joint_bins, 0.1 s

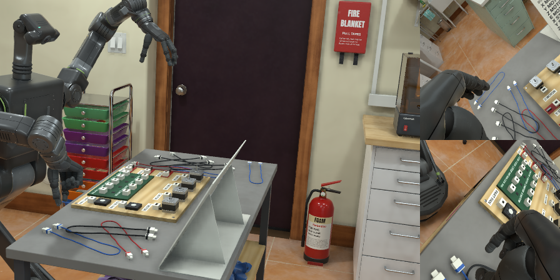R joints 123 62 -121 84 -44 80 88, 463 -343 944, 8 -5 -100, -24 97 -7, 13, tips 15 27 124, 15 66 126, 6 44 74, -10 40 66, -22 39 60. L joints 4 137 39 99 124 -76 35, 405 266 1262, 0 0 -100, -100 0 0, 96, tips 15 12 123, 21 -106 124, 4 -106 125, -13 -107 122, -28 -104 102. Torso joints 231. Base. Camera 1382 -1501 1498, -38 89 -25, 91 40 5

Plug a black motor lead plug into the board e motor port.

127 133 127 130 129 119 143 36 128 128 128 128 128 128 128 128 128 128 128 128 128 128 128 128 128 128 128 128 128 128 255 128 128 128 128 128 128 128 128 128 128 128 128 128 128 128 128 128 128 128
